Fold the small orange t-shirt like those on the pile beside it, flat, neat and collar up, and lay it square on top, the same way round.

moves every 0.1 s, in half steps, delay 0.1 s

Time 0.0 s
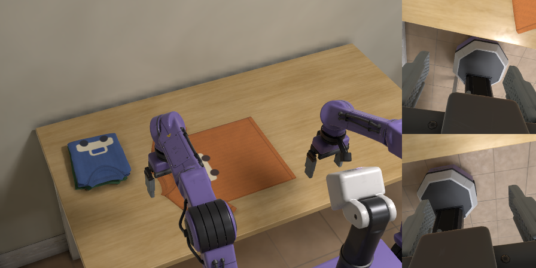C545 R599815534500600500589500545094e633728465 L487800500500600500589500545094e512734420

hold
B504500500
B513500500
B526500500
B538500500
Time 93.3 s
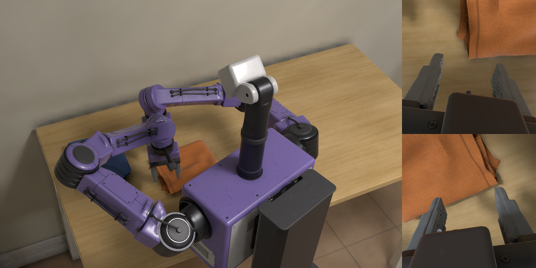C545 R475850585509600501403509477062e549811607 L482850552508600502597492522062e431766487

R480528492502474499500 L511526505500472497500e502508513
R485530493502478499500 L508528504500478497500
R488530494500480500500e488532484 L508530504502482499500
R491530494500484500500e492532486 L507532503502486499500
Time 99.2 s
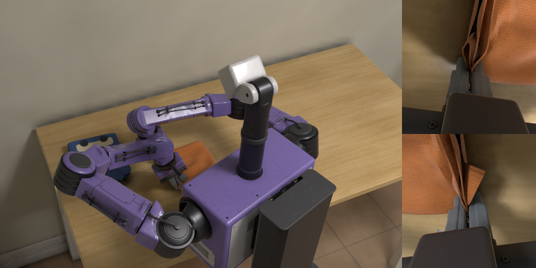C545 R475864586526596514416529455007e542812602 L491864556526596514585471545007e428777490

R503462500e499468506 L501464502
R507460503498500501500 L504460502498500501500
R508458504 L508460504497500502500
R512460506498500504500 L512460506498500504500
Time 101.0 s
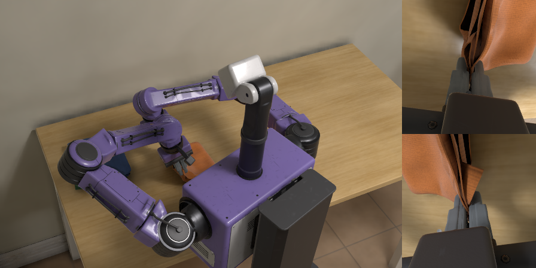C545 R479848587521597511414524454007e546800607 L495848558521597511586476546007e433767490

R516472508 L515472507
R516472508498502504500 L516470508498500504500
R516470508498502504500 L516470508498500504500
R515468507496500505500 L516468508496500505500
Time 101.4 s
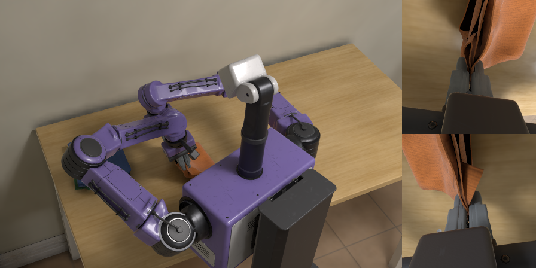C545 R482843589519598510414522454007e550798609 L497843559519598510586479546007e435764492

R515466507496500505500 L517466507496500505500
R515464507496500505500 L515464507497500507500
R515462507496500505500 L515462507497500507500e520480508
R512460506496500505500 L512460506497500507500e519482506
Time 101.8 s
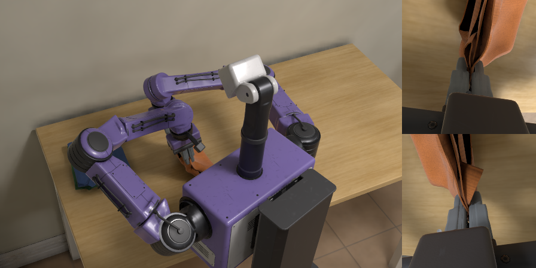C545 R484837590516598508413518454007e554795611 L500837560515598508587482546007e439760494

R509460506497500507500 L511460505496500505500
R508458504497500507500 L507460503496500505500
R506456501497500507500 L504456502496500508500
R504452502496502508500e511482502 L502454499496502508500
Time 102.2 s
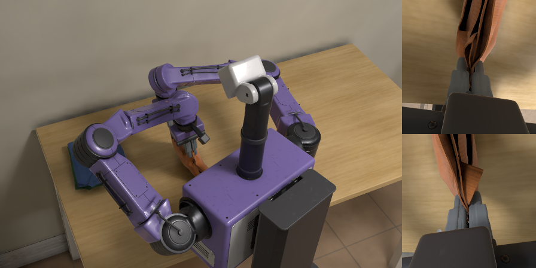C545 R486830591512599506412513454007e558792612 L501830561512599506587486547007e442756495

R503450500496504508500e514482502 L499450498496506508500
R502448503494508509500e517480503 L496448498494508509500
R505446504494512509500e516474501 L493446500495512511500
R506448505494516509500 L492448499495514511500
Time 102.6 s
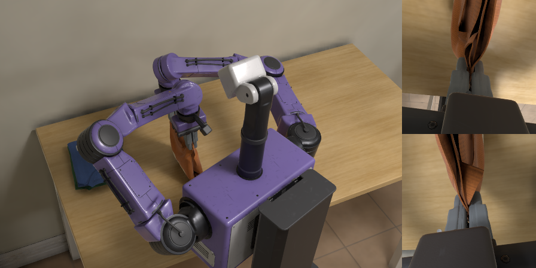C545 R486821591507600503411508456007e560788612 L501821561507600503589492544007e446752494

R507452507495516511500 L490452500495516511500
R507460507495518511500 L487460499495518511500
R503470508495520511500 L482470498494520512500e508494504
R495476506496524512500 L469476498496524512500
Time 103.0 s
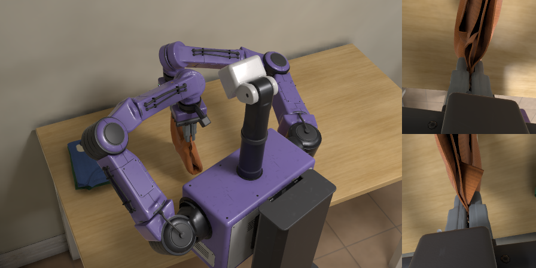C545 R488813592501600500406501465007e564784613 L499813561501600501594499535007e449749494

R485480506496528512500 L456480497496528512500
R473480504496532512500 L436482496498530514500
R463482504496534512500e485498496 L422482494498534514500
R454484501498538514500e479500495 L411486495498538514500
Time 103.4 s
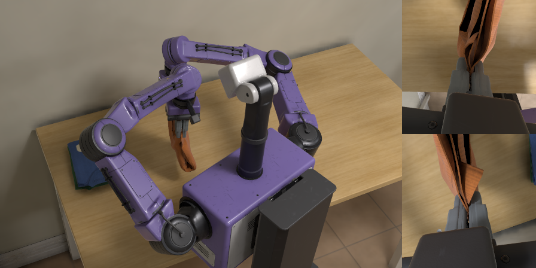C545 R485810593493600498402493482007e566783613 L491810561493600499598507519007e448749492

R450488502500540514500e475498493 L404486497498540514500
R448490500500542514500e475498493 L400490500499540516500
R448492500502540516500 L401492502500540517500
R451494500502540516500 L404496507502540516500e459534477
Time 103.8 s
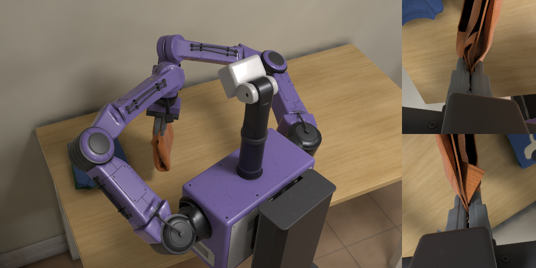C545 R476808594485599501401485505007e561783612 L474807560485599501599515495007e441752488

R452496502503540518500 L408498509503540518500e461538479
R453498504503540518500 L409500513503540518500e461542479
R452500505506540518500 L407500517506540518500e465540478
R450500506507540517500 L407500522507540520500e465544478
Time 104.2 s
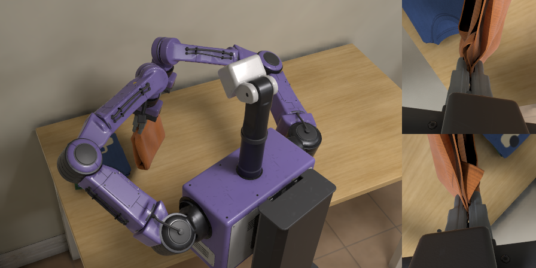C545 R468807594476597507407475528007e558782610 L458807562477597507593524472007e434758484

R450500506508540519500 L407498524508540519500e465548478
R449498507508538519500 L409498528508540519500e466552480
R449498507510538517500 L409500530510538517500e468554479
R451498508512536516500 L414500531512536516500e472552481
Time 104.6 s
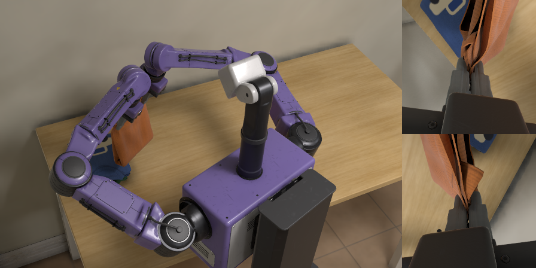C545 R459807595469594518419465547007e553781608 L442807566470594518581535453007e428766480

R453500509512536516500 L420500532512536516500e474550481
R457500508512534516500 L426500533513534515500e478548483
R458500510513532515500 L431500534513532515500e481546484
R463500509512528514500 L438500534515528514500e485542486
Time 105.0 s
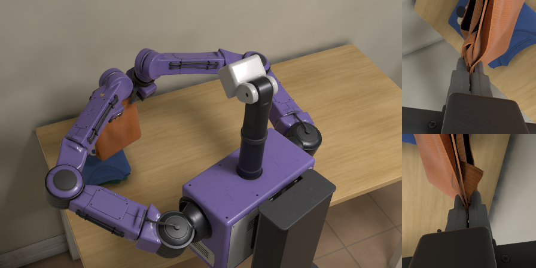C545 R451807597466589531435454560007e547779605 L428807572466589531566545440007e424775477

R464500511514526512500 L443500533514526512500e486542488
R465502510513526511500 L447502535514526512500e490536493
R466504512513524511500 L451504535514526510500e490534490
R468506510511522509500 L453506534514524510500e493530493
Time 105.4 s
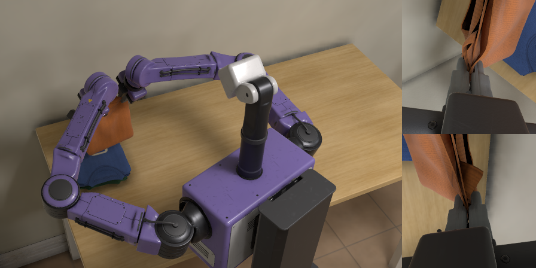C545 R444807599467584543448445566007e542778601 L418807578466584542552554434007e421782475

R471506511511520509500 L457508533513522508500e494530495
R473506510511520509500 L460506533513520508500e495528496
R474508511513520508500 L463506531513518508500e496524498
R475508510512518506500 L466506529513518505500e496526498
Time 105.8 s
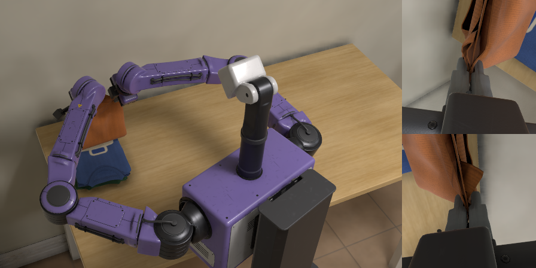C545 R439809601468579553459439568007e536777597 L410809584468579552540561432007e420787474

R476508512512516506500 L471508528513516505500
R478506511509514506500 L472508527511516505500
R481506511509514506500 L474508526511514505500
R483506510509512506500 L476506525511512505500
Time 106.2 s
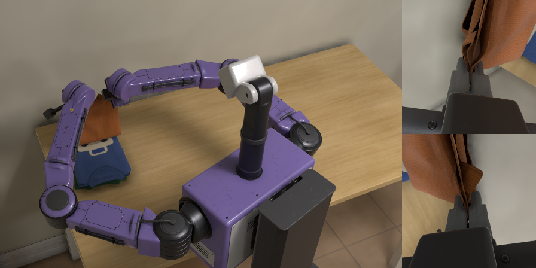C545 R435810603472574560468433567007e531778592 L404810588472575560532567433007e420791474

R484506509510510503500 L479506522511510505500
R489504505507506503500 L486502515508508504500
R497502502504504502500
hold
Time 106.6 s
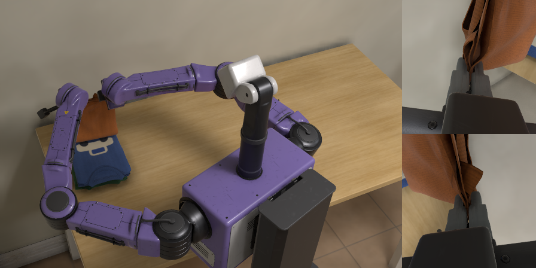C545 R432811604474571565473430566007e528778589 L401811592474571566527571434006e420793475

R503498500
hold
hold
hold
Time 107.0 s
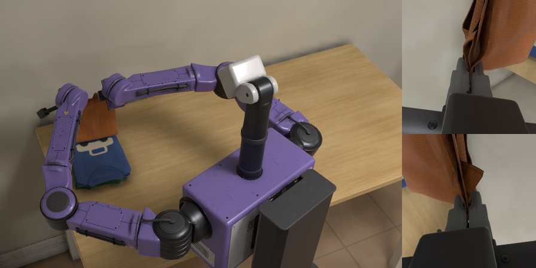C545 R432811604474571566474429566007e528778589 L401811592474570566526571435006e420794474

hold
hold
hold
R496502508 L497502507
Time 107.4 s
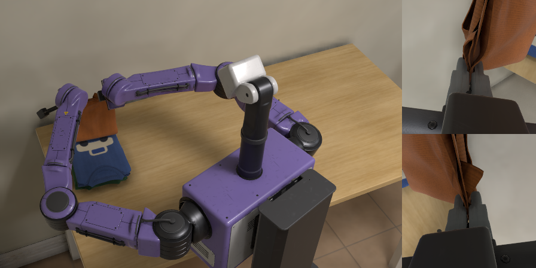C545 R432811604474571566474429566007e528778589 L401811592474570566526571435006e420794474

R493506515 L495506513
R491508521501500502500 L492508520
R491510521 L492510523503500500500
R491510521504500502500 L492510523
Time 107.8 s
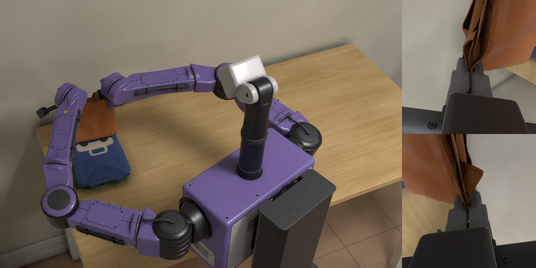C545 R431812607473570566474429565007e528779589 L400812594474570566526571435006e420794476

R492510520 L492512520504500502500
R493512517504500502500 L493512517504500502500
R496514515504500502500 L496514515505500504500e501516509
R497516510505500504500 L495514511
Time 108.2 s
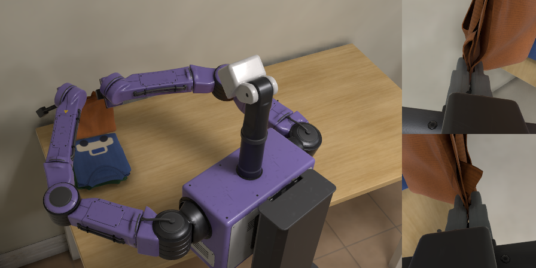C545 R430814610473569567474428564007e527780588 L398814598473569567526572436006e421795479

R499516506507500503500 L497516507507500503500
R500518500507500503500e499514506 L500518500507500503500
R501522494507500503500 L503520493508500504500
R505524489508500504500 L504522488508500504500
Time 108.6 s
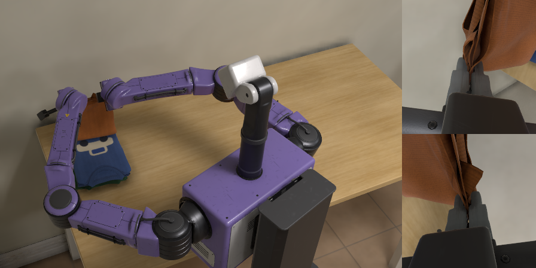C545 R429817611472566570475425561007e527781589 L398817599472566570525575439006e421797479

R507524485508500504500 L507524485510500503500
R509522479508500504500 L509522479510500503500
R512518472508500504500 L512520472508500504500
R515518465510502503500 L515518465508502504500e494518453
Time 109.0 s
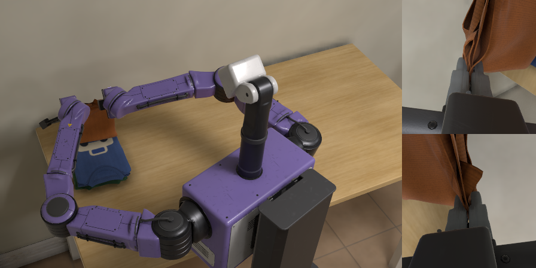C545 R430822608470562572477422558007e528783590 L399822596471562573523578443006e420800474

R517516461508502501500 L517516461508502504500e495520447
R515520460508500501500 L517520461507500503500
R515522460507500503500 L517522461507500503500
R515524462508500504500 L515526462507500503500
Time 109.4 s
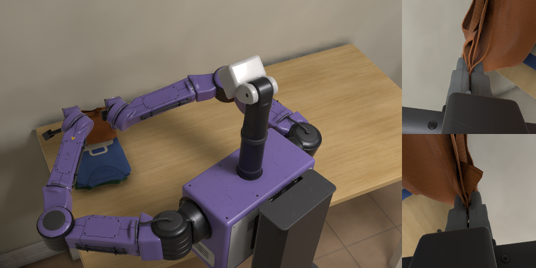C545 R433825602470558576478418554007e528783590 L402825589470558576522581446006e418803465

R516526464508500504500e496508498 L515526462510500503500
R516528464507500503500 L513528464510500503500
R515530465507500503500 L515528465
R515530465507502503500 L516530467507502503500
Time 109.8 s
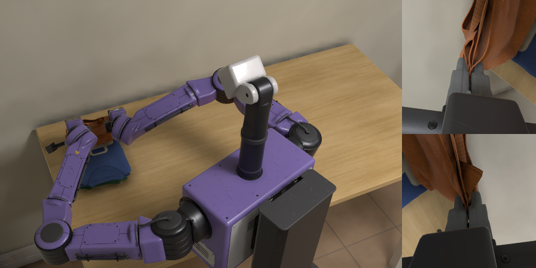C545 R436829595468554578480416550007e527784590 L404829583469554578520584450006e418805457

R513532466507502503500 L516530467507500503500
R513532466507500503500 L513534466507500503500
R514534468506500501500e487516489 L513534466507500503500
R514532468506500501500 L512534469
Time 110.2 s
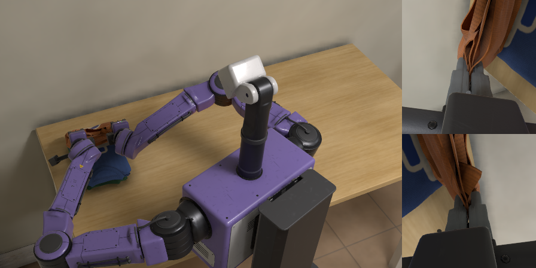C545 R438835589468550580482413547007e525784587 L407835577468550580519587454006e419807450

R514532471506500501500 L514534471504500502500
R512532472507500503500 L512532472505500504500
R510532473 L513532474507500503500
R510530476505500504500 L510530476507500503500
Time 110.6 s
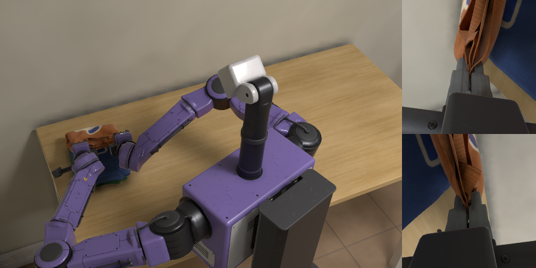C545 R440841584467547582482412544007e523787585 L409841572467547582518588456006e421809444

R509528479504500502500e489516488 L509528479
R509528479507500503500e488520486 L508528480504500502500
R508528480 L507526483505500504500
R507526483504500502500 L507526483507500503500
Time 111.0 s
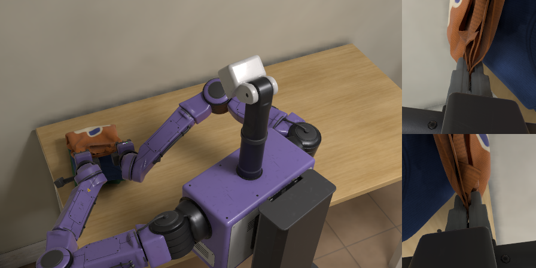C545 R442846580467544583484410541007e521789583 L411846568467545583517590459006e422810440

R507522485504500502500 L506524484
R507520485 L507522485
R506520488 L506518488503500500500
R506518488503500500500 L506518488
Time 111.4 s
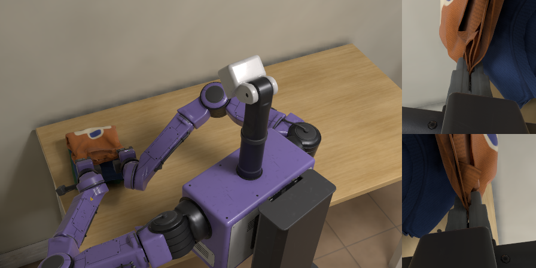C545 R443850578466542584484409539007e519791581 L412850565466542584516591461006e423812437

R505518489 L505516489
R505516489 L503516490501500502500e506512488
R503514493 L503514493
R502508496 L502510496
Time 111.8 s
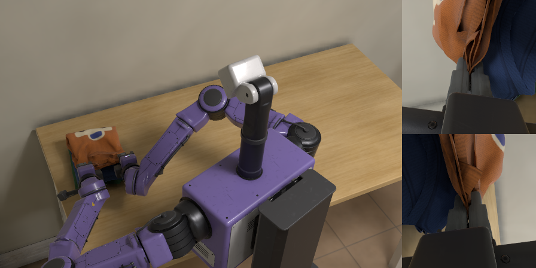C545 R443853576466541585484409538007e518793579 L412853563466541585516591462006e424813435

hold
hold
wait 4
R502500496 L500500497
R503502493 L503500493
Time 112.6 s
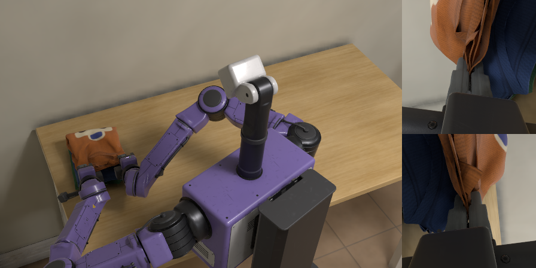C545 R444854575466541585484409538007e518793579 L412854563466541585515591462006e425814435

R505502489 L505500489
R506502488e497504495 L506500488
R506502488e497504495 L506502488
R505502489e498506497 L505502489
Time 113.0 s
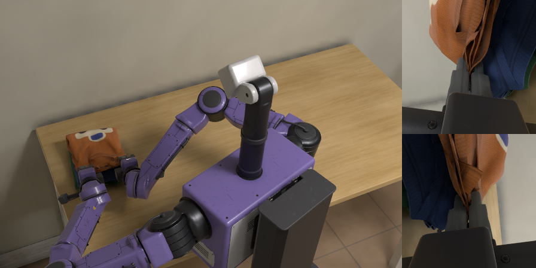C545 R444854574466541585485409538007e518793578 L413854561466541585515591462006e425813433

hold
R502500496
hold
hold
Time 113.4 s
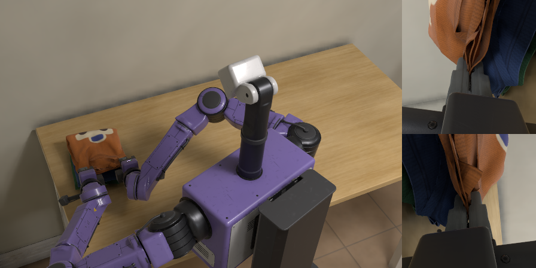C545 R445854573466541585485409538007e517794578 L414854560466541585515591462006e425813432

hold
R500496503500500500507 L500496500500500500508
R500492503500500500515 L500492503500500500516
R498490504 L498490504
R498492504500500500506 L498492504500500500506
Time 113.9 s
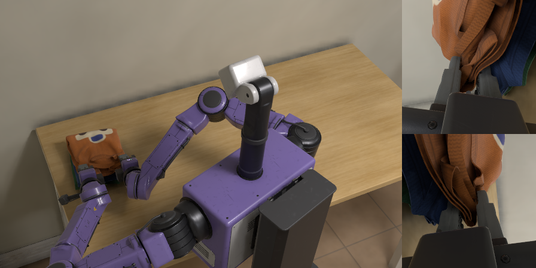C545 R445853573466541585485409538022e518793578 L414853560466541585515591462022e425813432

R496490505 L498492504
R498492504 L500492503
R502494496 L502494496
R508496484 L507496485
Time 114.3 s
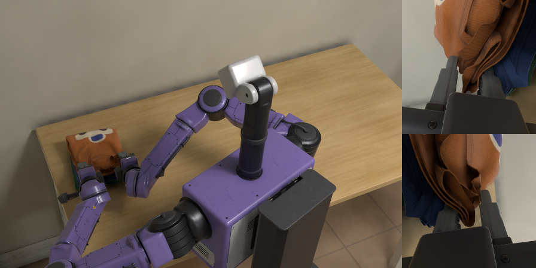C545 R444852573466541585485409538028e518792578 L413852561466541585515591462028e425813432

R510498476 L508498477
R510498473e495500489 L510498473
R512500472e495500489 L512498472
R514500471e494500487 L514498471
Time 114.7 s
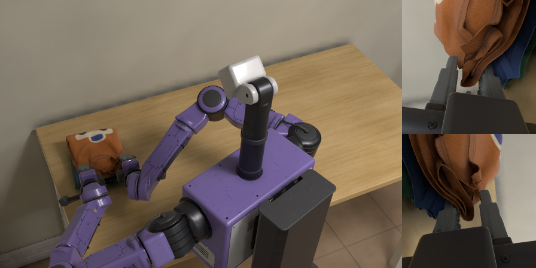C545 R446852570466541585485409538028e517792577 L415852557466541585515591462028e426811430

R514498468e491498484 L512498469e517496468
R513498466e492496481 L513498466e522504465
R513498466e492496481 L515500465e525510463
R515498465e491494480 L515498465e523504464
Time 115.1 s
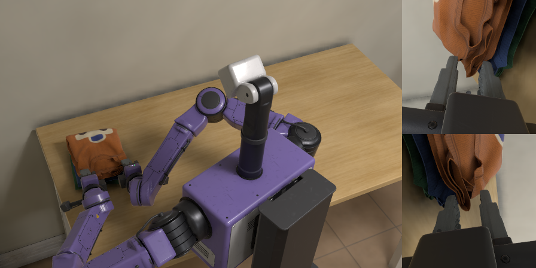C545 R448851564466541585485409538028e516791575 L417851552466541585515591462028e429810424

R515496465e492492481 L515496465e521494468
R515494465497500500500 L513496466497500500500e517482468
R515492465496500498500 L515492465496500498500
R514492468493500497500 L514490468493500497500
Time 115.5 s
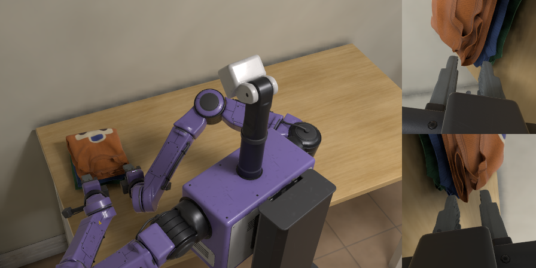C545 R451851558466542584484409539028e515790572 L419851545466542584516591461028e432809418

R512486472492502496500 L512486472493500497500
R510478473489500495500 L511480475489500495500
R508466477487500495500 L509468479487500495500
R509460481484500494500e511482519 L506460481483500493500
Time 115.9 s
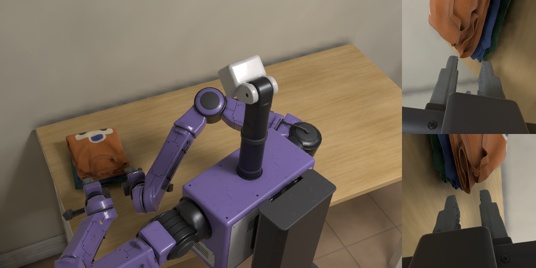C545 R453848553467547582482412543028e514787570 L421848540467546582518589457028e433800415

R507462490484500494500e511482519 L504462488484500494500
R509472499489500495508e511486519 L500472493488500496508
R508478504492500496500e511488519 L495478496490500497500
R509478506492502496506 L492478499492500496506
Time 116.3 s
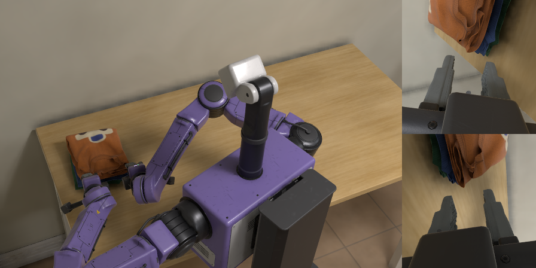C545 R454842551468554578480416550036e516784573 L422842538468554578520584450036e434792414

R510476507489502495500 L487474499489500495500
R513472511487500495507 L484472502487500495506
R513472515484500494500 L481472501484500494500
R514470517483500493507 L477472502483500493508
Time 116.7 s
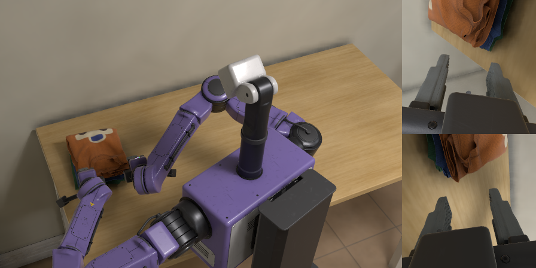C545 R456838552470560574477420556049e519782577 L419838538470560574523580444049e434793414

R517470520480500492500 L475472503481500491500
R518470522479500491508e531500547 L473470504479500491507e473544534
R519472526476500490500e535506549 L472470505476500490500e471544545
R518474529475500489507e536510548 L470472509473500490508e467538558
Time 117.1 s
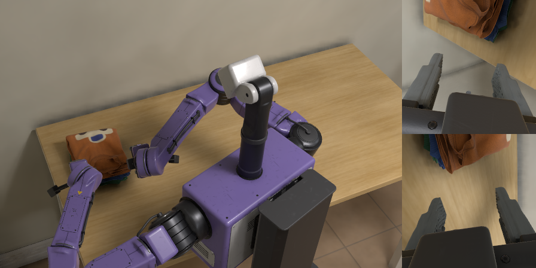C545 R459832556473570566474429565064e524780584 L415833538473570566527571435064e432799417

R518474536473502490500e540510550 L463474514472500488500e463534573
R517474542470502489508e543514550 L459474519469500488507e461526587
R518476549469502488500e546518551 L454476525469500488500e461512594
R517478554468500486506e548522550 L452478529466502487506e463492600
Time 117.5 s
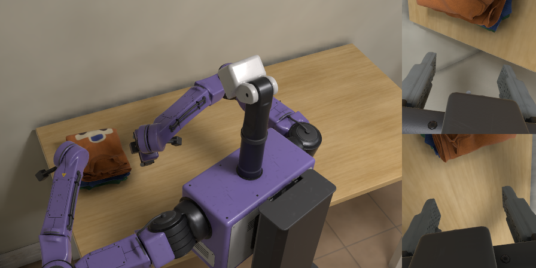C545 R462828562479582553470443576079e530782593 L408828541479582553531557424079e425806429

R516480560468500486500e547524545 L452478532466500487500e467476602
R514480561468500486505 L450478533467500489506e474470602
R513484560469500488500 L453482534469500490500
R512484555470500489504 L454484532470500489504
